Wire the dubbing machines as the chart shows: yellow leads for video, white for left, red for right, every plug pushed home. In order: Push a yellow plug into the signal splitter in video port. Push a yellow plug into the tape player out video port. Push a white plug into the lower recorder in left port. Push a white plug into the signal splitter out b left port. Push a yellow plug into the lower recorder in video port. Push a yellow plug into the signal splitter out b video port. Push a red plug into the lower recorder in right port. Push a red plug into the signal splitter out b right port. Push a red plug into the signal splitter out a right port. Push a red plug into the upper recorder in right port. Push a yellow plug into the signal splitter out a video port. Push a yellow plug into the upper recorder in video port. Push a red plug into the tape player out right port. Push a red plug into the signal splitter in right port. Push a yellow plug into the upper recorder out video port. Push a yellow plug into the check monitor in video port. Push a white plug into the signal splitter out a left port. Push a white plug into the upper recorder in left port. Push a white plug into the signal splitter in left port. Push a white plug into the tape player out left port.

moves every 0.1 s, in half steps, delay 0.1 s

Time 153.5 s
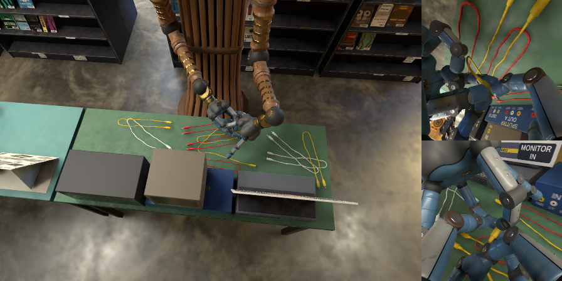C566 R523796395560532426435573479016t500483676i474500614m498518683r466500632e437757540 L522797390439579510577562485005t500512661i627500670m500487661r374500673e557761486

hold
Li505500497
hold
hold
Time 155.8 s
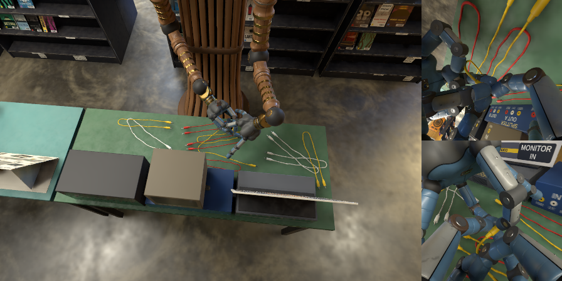C566 R523796395560532426435573479006t500489676i474500614m498515681r466500632e437757540 L522797390439579510577562485005t500512660i635500664m500487661r373500673e557761486

Rt500507494
Rt500508494
Rt500509495
hold
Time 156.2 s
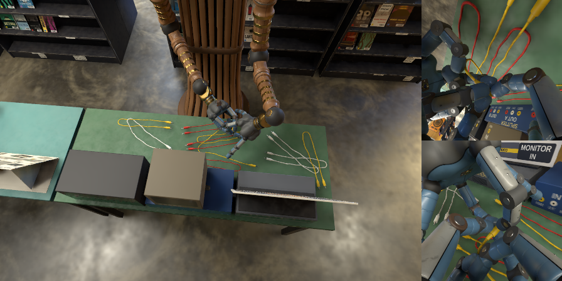C566 R523796395560532426435573479005t500490673i474500614m498515681r466500632e438757540 L521797391439579510577562485005t500512660i635500664m500486661r373500673e557761486

hold
hold
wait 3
Lt500497498i504500497m500507495r498500499
Lt500499499i501500499m500503498r499500500
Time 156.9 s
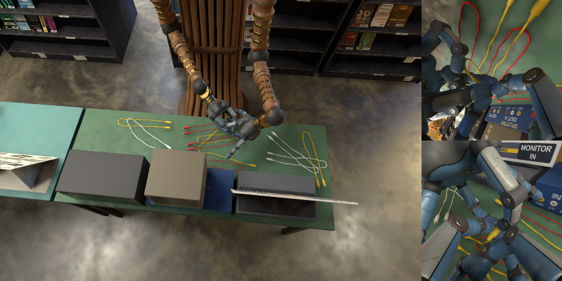C566 R523796395560532426435573479004t500492673i474500614m498516682r466500632e438757540 L521797390439579510577562485005t500511660i635500664m500486662r373500673e557761486

Lt500501500i499500501m500499500
Lt500502500m500499500r501500501
Lt500503501i499500501m500498500
Rt500490508 Lt500503500m501499499
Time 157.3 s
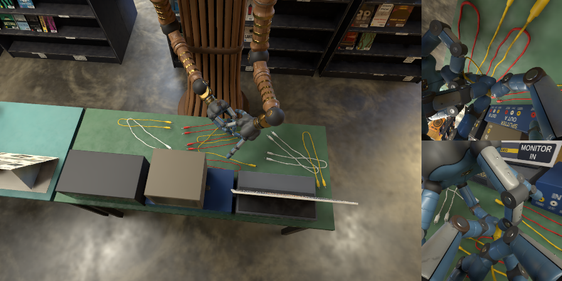C566 R523796395560532426435573479000t500496670i474500614m498512680r466500632e437757540 L522797390439579510577562485009t500512660i635500664m499484663r374500673e557761486

Rt500483511 Lt500503501r498500499
Rt500483510 Lt500503501
Rt500496502
Rt500505498
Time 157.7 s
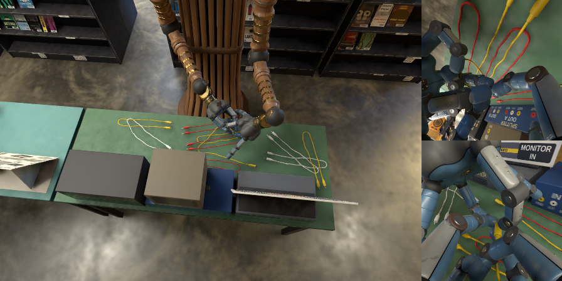C566 R523796395560532426435573479010t500480681i474500614m498509679r466500632e437757541 L522797390439579510577562485013t500515660i635500664m500482662r373500672e557761486

Rt500507496 Lt500502501
Rt500505497
hold
L497500501t500501502
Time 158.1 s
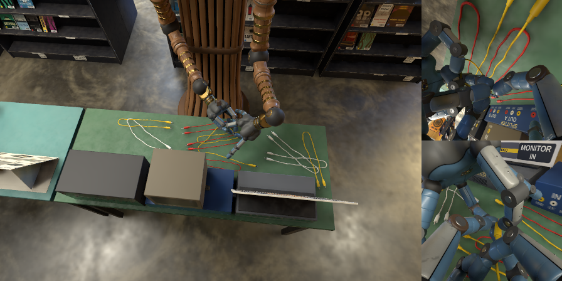C566 R523796395560532426435573479003t500487677i474500614m498509679r466500632e437757541 L522797390439579510577562485014t500516660i635500664m500482662r373500673e557761486

L497498492m502501499
L497494483
L504486479
Rm501496498 L513478482t500499499m500501500
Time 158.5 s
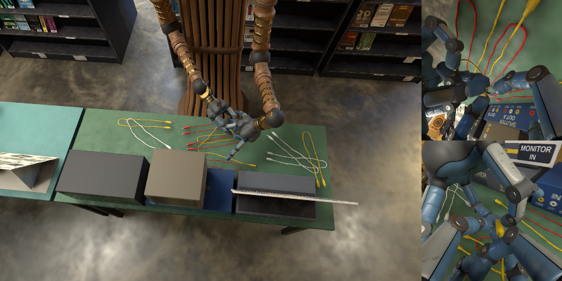C566 R523795395560532426435573479000t500487677i474500614m500506677r466500632e437757540 L521796388439579510577562485015t500517662i635500664m501483661r373500673e558761484

L519474485i504500498m499500501r492500495
L520472487498500499500t500501500m499499501r488500492
L517472493t500502501i504500498r492500494
L513474496t500502502i504500498r492500494
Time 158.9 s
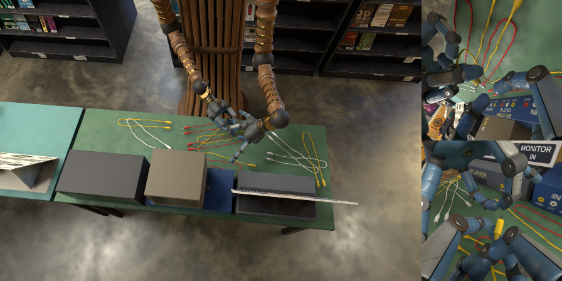C566 R523795395560532426435573479000t500487677i474500614m501505676r466500632e437757541 L526791384439579509578561485015t500517661i639500662m500482662r365500667e562760479

L511480496i504500497
L507484499i504500497m500499501r494500495
L504490502i503500497r495500496
Lr495500496
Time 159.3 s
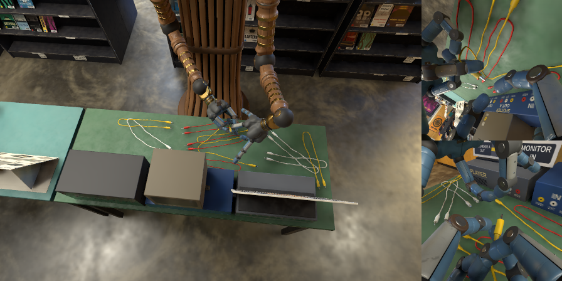C566 R523796395560532426435573479000t500487677i474500614m501505676r466500632e437757541 L528787383439579509578561485017t500519663i644500659m500482663r361500664e564759477

hold
Lr495500496
hold
hold
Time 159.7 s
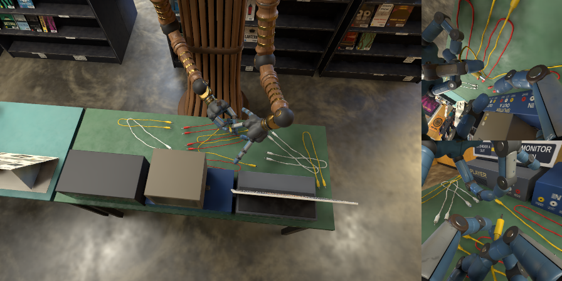C566 R523795395560532426435573479000t500487677i474500614m501505676r466500632e437757541 L528787383439579509578561485017t500519663i645500657m500481663r356500659e564759477

R502502496502498505500 L509500500e514498494
R505508489503494513500 L521500497500502500500
R508510484504494518500 L530502495
R511512483506494519500 L530502493501502498500
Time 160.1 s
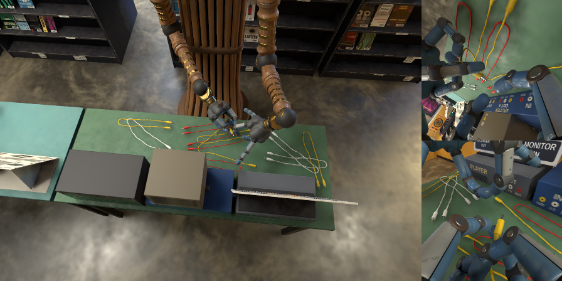C566 R524797393559537428431569478000t500487677i474500614m501505676r466500632e439758539 L531787383439579510577561484017t500519663i645500657m500481663r354500658e566759476

R509512482505492521500 L537502494
R508512484505492521500 L539502493e529494487
R506512483505492521500 L539502493500502500500
R506510483505492521500 L541502494e533492487
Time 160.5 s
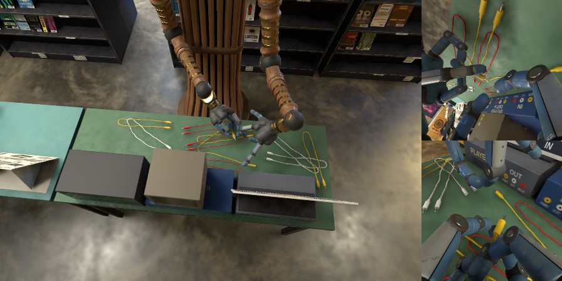C566 R526801389557548433422559477000t500487677i474500614m501505676r466500632e442759532 L540788381440579511578561484017t500519663i645500657m500481663r354500658e570758474

R508512484505492521500 L539500493499502497500
R508512484505494521500 L541500494499502497500e536488487
R505510485505494521500 L539500493501502498500
R506510487505492521500 L541502494501502498500
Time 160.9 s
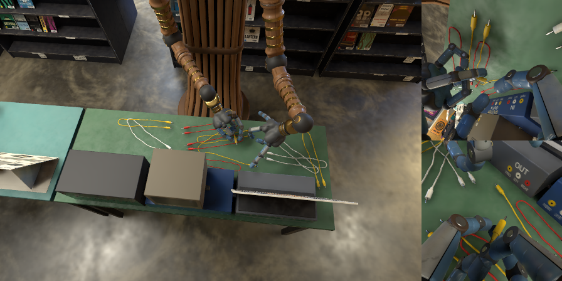C566 R528804385551559438415547474000t500487677i474500614m501505676r466500632e442761522 L549789379441580512578560483017t500519663i645500657m500481663r354500658e577756472

R506512487505492521500 L538502495e531490487
R506510487506492519500 L539500493500502500500
R506510487508492520500 L539500493498502499500
R505510489507492521500 L537500494499502497500
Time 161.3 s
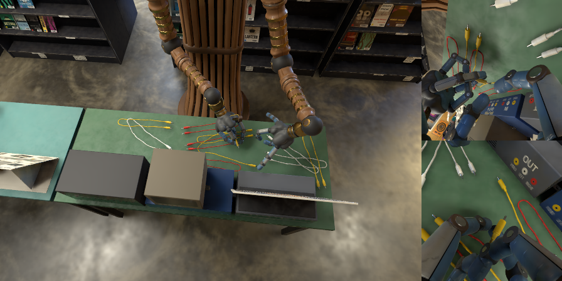C566 R530807382545569444411534471000t500487677i474500614m501505676r466500632e441762511 L559790377441580513578560481017t500519663i645500657m500481663r354500658e584754469

R505508489505492521500 L538500495e533484487
R506508487505494521500 L539500493501502498500
R508508488505494521500 L540502491e547478486
R509510491505492521500 L540502491500502500500e555476489
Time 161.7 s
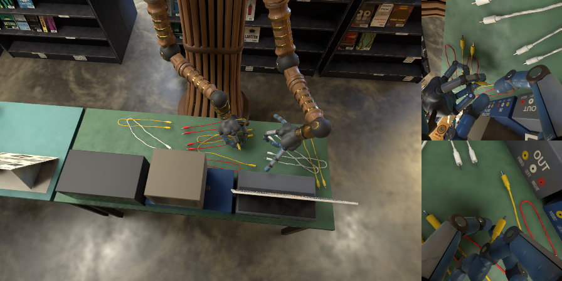C566 R531810379536578449408520467000t500487677i474500614m501505676r466500632e440761498 L567790375442580514578559480017t500519663i645500657m500481663r354500658e590751467

R506510492505492521500 L540502491498502499500e552476490
R504510491505492521500 L535500493499502497500e546476489
R504508493506492519500 L530500497e538478492
R505504494505494516500 L523500498
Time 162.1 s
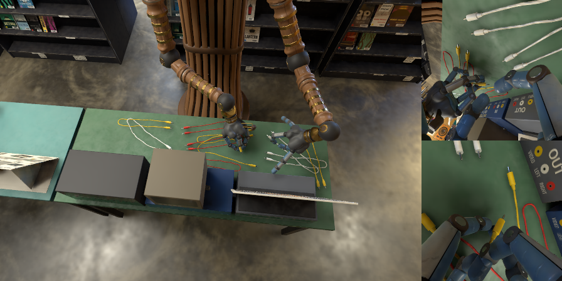C566 R532813377526585454408507462000t500487677i474500614m501505676r466500632e440759485 L576791373443581515578559479017t500519663i645500657m500481663r354500658e601746465

R503504495503496513500 L521498499e528484494
R502502496502496510500 L516498499500502500500
hold
L501498503
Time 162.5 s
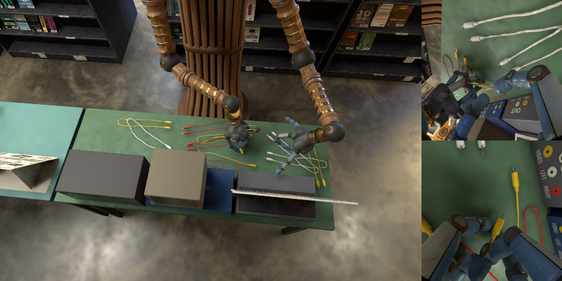C566 R533814376519588456409499459000t500487677i474500614m501505676r466500632e442757477 L581792372443581516578559479017t500519663i645500657m500481663r354500658e606743465

hold
R497498501
Rt500498500m500504502
Rt500487502m499507501
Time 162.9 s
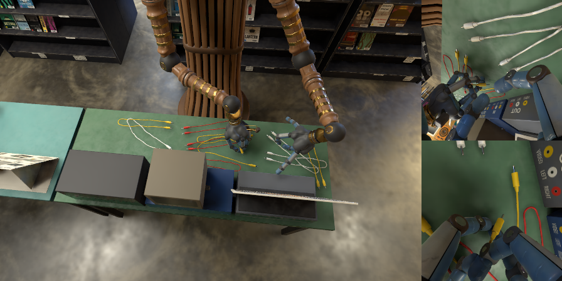C566 R533814376519588456409500459000t500487677i474500614m501505676r466500632e442757477 L581791372443581516578559479017t500519663i645500657m500481663r354500658e607743465

Rt500487502m499507501
Rt500487501m500507501
R498500504502500501500t500487501m500507501
Rt500487500m500507501
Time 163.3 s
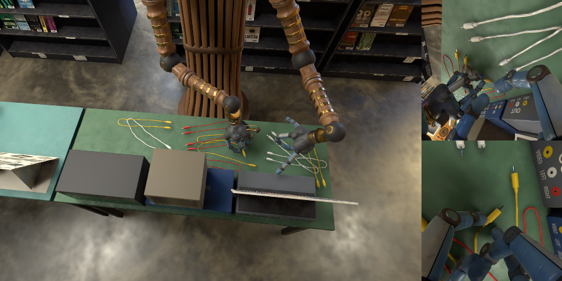C566 R533814376519588457409500459020t500473678i474500614m500513678r466500632e442757477 L581792372443581516578559479017t500519663i645500657m500481663r354500658e607743465

Rt500487500m500507500
Rt500487499m500507500
Rt500487499m500507500
R497498501t500488498m500507500
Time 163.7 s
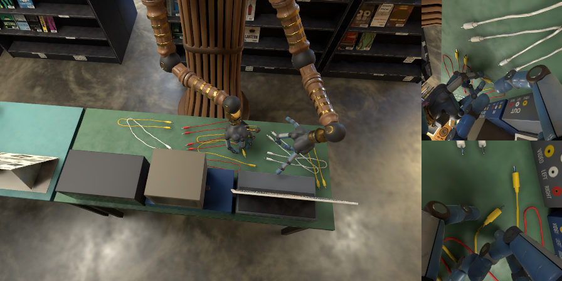C566 R533814376519588457409500459044t500457678i474500614m500521678r466500632e442757476 L581792372443581516578559479017t500519663i645500657m500481663r354500658e607743465

Rt500500497m500507500
Rt500508499m500507499
R499498502t500510501m500507499
Rt500506502i500500504m500509501
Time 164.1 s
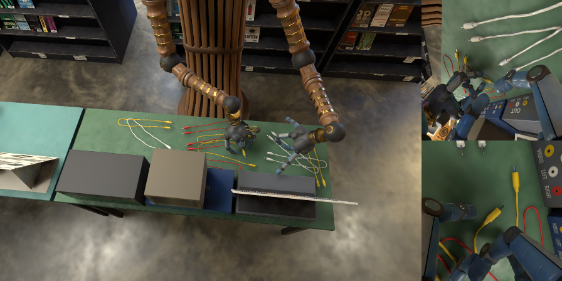C566 R533814376519588457409500459053t500456675i474500614m500528677r466500632e442757476 L581792372443581516578559479017t500519663i645500657m500481663r354500658e607743465

Rt500502502i504500513m500511502
Ri505500514m500510502
Ri506500514
Ri506500514m499509501
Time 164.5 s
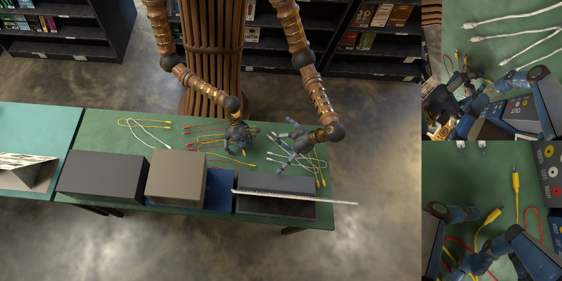C566 R533814376519588457409500459060t500460678i477500622m500539678r465500634e442757476 L581791372443581516578559479017t500519663i645500657m500481663r354500658e607743465

Ri507500513m499509501 L497498501
Ri507500513m498509501
Ri508500513m498506501
Ri509500513m498501501
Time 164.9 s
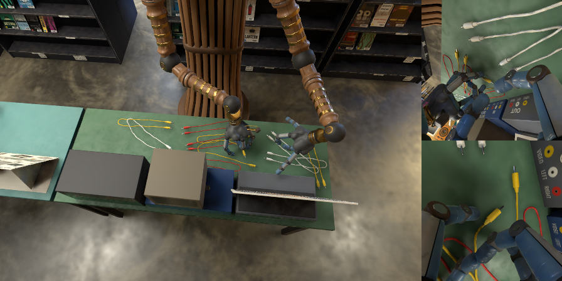C566 R533814376519588457409499459068t500460678i484500634m500547679r464500634e442757476 L581792372443581516578559479017t500519663i645500657m500481663r354500658e607743464

Rm497496501
Ri510500512m497492501
Rt500498501i511500512m497491500
Ri511500511m498489499
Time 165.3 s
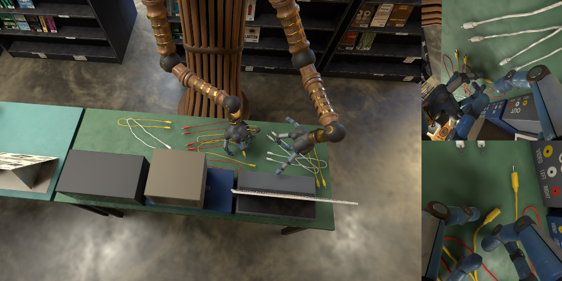C566 R533814376518588457409499459064t500460678i494500648m500544680r466500632e442757476 L581791372443581516578559479017t500519663i645500657m500481663r354500658e607743464

Ri512500511m498491498
R500486504i513500510m498496497
R500462504500498500500i513500510m499504498
R499458502496490504500i513500509m501507500
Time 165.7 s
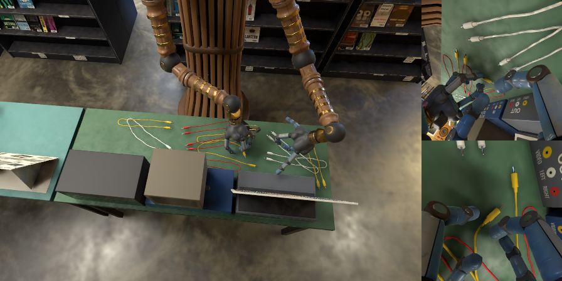C566 R533812376519588457409499459057t500458679i509500662m498534677r466500632e442757476 L581792372443581516578559479017t500519663i645500657m500481663r354500658e607743464

R497474501494480513500i510500507m502507502
R499488502492474516500i507500506
R499492502492474516500i505500505
R499494502492474516500i505500504
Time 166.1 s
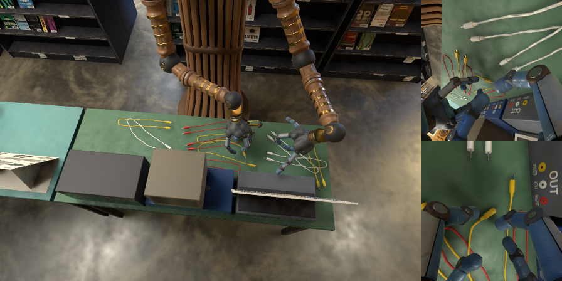C566 R533807376517588455417489445064t500458679i521500671m500542679r466500632e442757475 L581792372443581516578559479017t500519663i645500657m500481663r354500658e607743464

R499492502492474516500i505500504
R500492504492472516500i505500504
R501492503490472515500i504500504
R501492503489474517500i503500503
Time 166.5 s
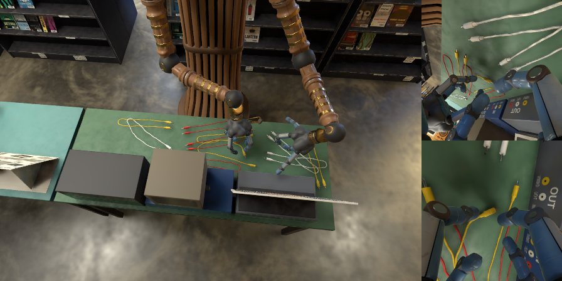C566 R533805376516587453433475431064t500458679i527500677m500542679r466500632e442756474 L581792372443581516578559479017t500519663i645500657m500481663r354500658e607743464

R501492503491474518500
R501494503492474516500
R501496503492474516500
R501496503492474516500
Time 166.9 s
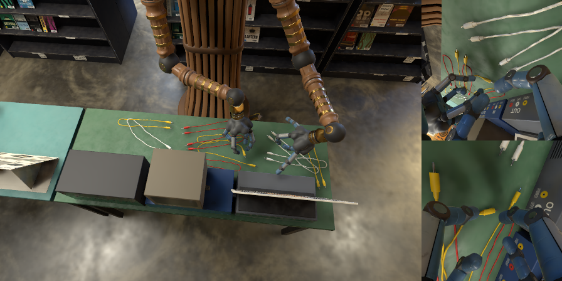C566 R534804376515586450452462421065t500458679i530500679m500542679r466500632e441756474 L581792372443581516578559479017t500519663i645500657m500481663r354500658e607743464

R504496502492472516500
R504496502492472516500
R501496503490474515500
R500496504490474515500
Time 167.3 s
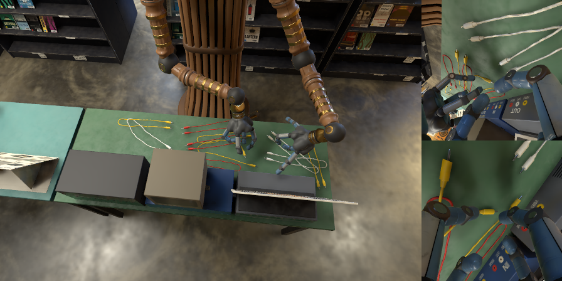C566 R535804376515584448475452416065t500458679i530500679m500542679r466500632e441756474 L581792372443581516578559479017t500519663i645500657m500481663r354500658e607743464

R503498504491474518500
R503498504491474518500
R503498504492474516500e492496489
R503498504493474514500
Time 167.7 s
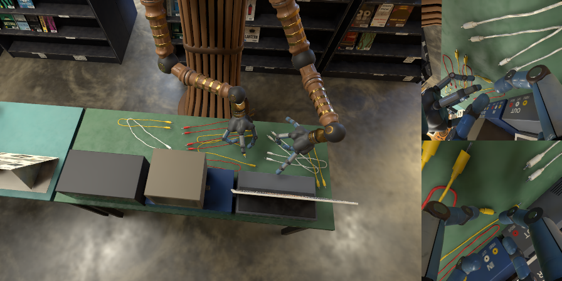C566 R536804376514582445499445417065t500458679i530500679m500542679r466500632e440756474 L581792372443581516578559479017t500519663i645500657m500481663r354500658e607743464

R501498503493476514500
R501500503494480513500
R503500504496484509500
R501498503497490505500
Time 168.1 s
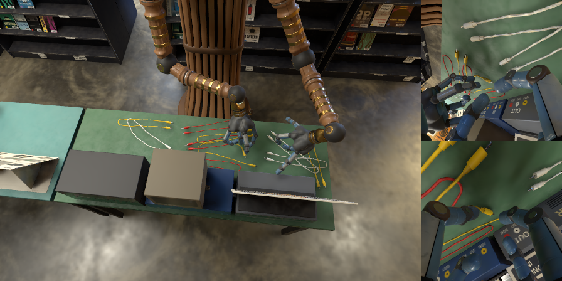C566 R537804376516581444519441421065t500458679i530500679m500542679r466500632e438756473 L581792372443581516578559479017t500519663i645500657m500481663r354500658e606743464

hold
hold
Rm500498500r503500501
Rm500493501r506500502
Rm500488498r507500502
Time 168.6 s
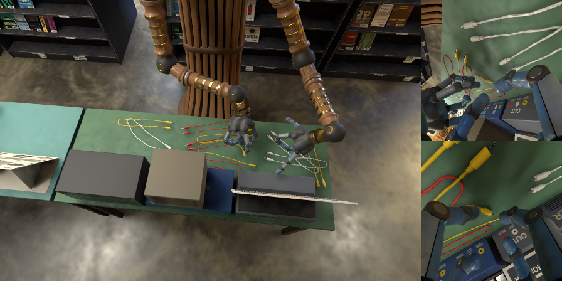C566 R537803376516581443522441422064t500458679i530500679m500541679r467500633e438756473 L581792372443581516578559479017t500519663i645500657m500481663r354500658e606743464

Rm500484494r507500502
Rm500484493r507500502
Rm500485492r507500502
Rm500485492r507500501
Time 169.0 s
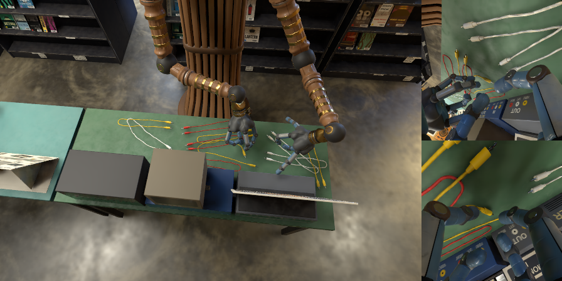C566 R537803376516581444522441422046t500458679i530500679m500523673r476500636e438756473 L581792372443581516578559479017t500519663i645500657m500481663r354500658e606743464

Rm500486491r507500501
Rm500486490r507500501
Rm500487490r507500501
Rm500488489r507500501
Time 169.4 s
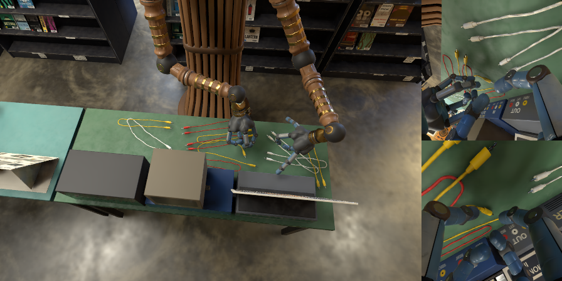C566 R537803376516581444522441422028t500458679i530500679m500506662r484500638e438756473 L581792372443581516578559479017t500519663i645500657m500481663r354500658e606743464

Rm500488489r507500500
Rm500489488r506500501
Rm500490488r504500502
Rm499490488r502501504
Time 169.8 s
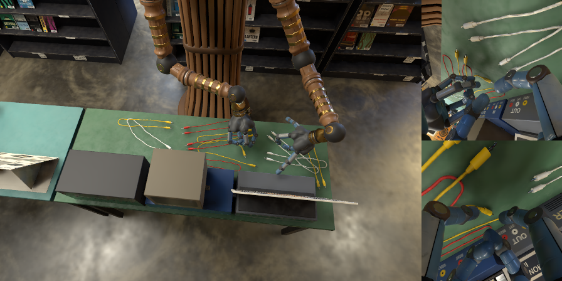C566 R537803376516581444522441422017t500458679i530500679m502494652r492499637e438756473 L581792372443581516578559479017t500519663i645500657m500481663r354500658e606743464

Rm497490488
Rm497490488
Rm496490487
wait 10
Rm496494499r507502500
Rm496512511
Rm496512511r493502509
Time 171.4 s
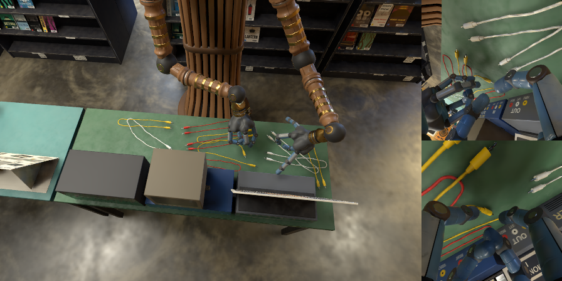C566 R537803376516581444522441422015t500458679i530500679m504492651r495498636e438756473 L581792372443581516578559479017t500519663i645500657m500481663r354500658e606743464

Rm497513511r491500511
Rm499513510r491500510
Rm500514509r494500508
Rm500515509r496500507
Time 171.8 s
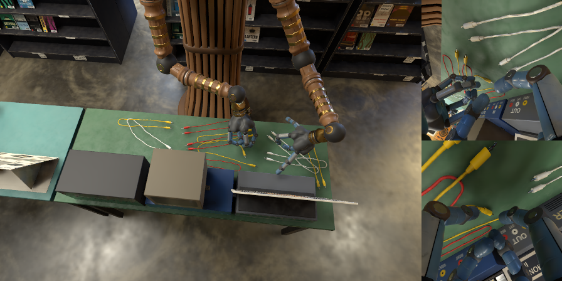C566 R537803376516581444522441422029t500458679i530500679m500507665r490500646e438756473 L581792372443581516578559479017t500519663i645500657m500481663r354500658e606743464

Rm500515508r496500506
Rm500512506r497500505
Rm500509505r497500505
Rr497500505
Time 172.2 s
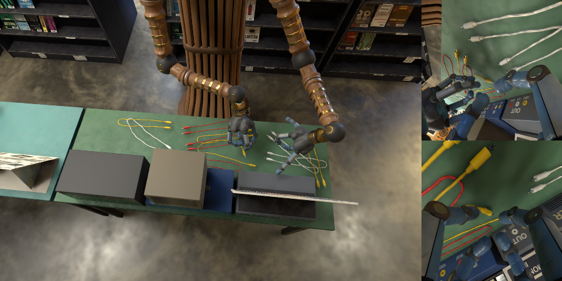C566 R537803376516581444522441422047t500458679i530500679m500525675r485500654e438756473 L581792372443581516578559479017t500519663i645500657m500481663r354500658e606743464

Rr497500505
Rr497500505
Rr497500505
Rr497500505
Rr497500504
Rr497500504
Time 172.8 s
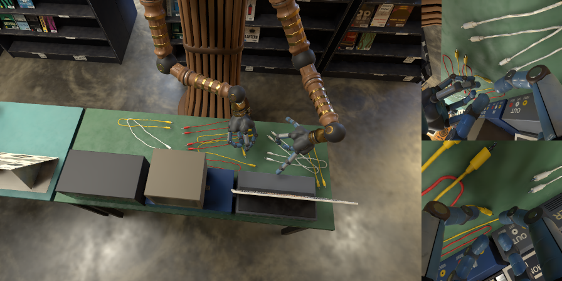C566 R537803376516581444522441422052t500458679i530500679m500529679r479500665e438756473 L581792372443581516578559479017t500519663i645500657m500481663r354500658e606743464

Rr497500504
Rr497500504
Rr496500504
Rr496500504
Rr496500504
Rr496500504
Rr496500504
Rr496500504
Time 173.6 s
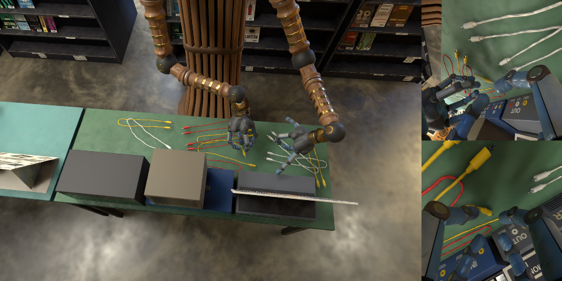C566 R537803376516581444522441422052t500458679i530500679m500529679r469500676e438756473 L581792372443581516578559479017t500519663i645500657m500481663r354500658e606743464

Rr496500503
hold
Rm500493500
Rm500488496
Rm500484492
Rm500485492
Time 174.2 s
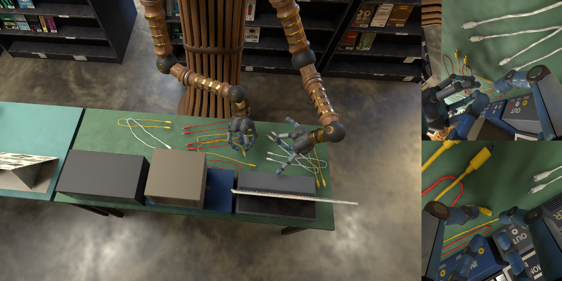C566 R537803376516581444522441422046t500458679i530500679m500524678r466500678e438756473 L581792372443581516578559479017t500519663i645500657m500481663r354500658e606743464

Rm500485491
Rm500486490
Rm500486490
Rm500487489
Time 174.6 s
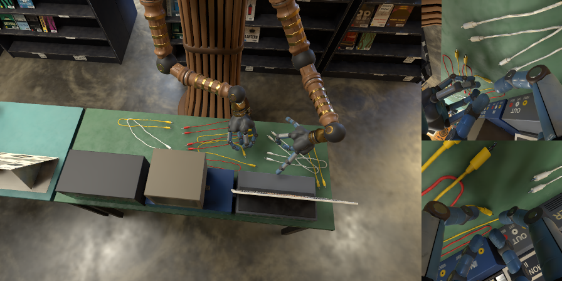C566 R537803376516581444522441422027t500458679i530500679m500505666r465500678e438756473 L581792372443581516578559479017t500519663i645500657m500481663r354500658e606743464

Rm500488488
Rm500488488
Rm500489487
Rm500490487
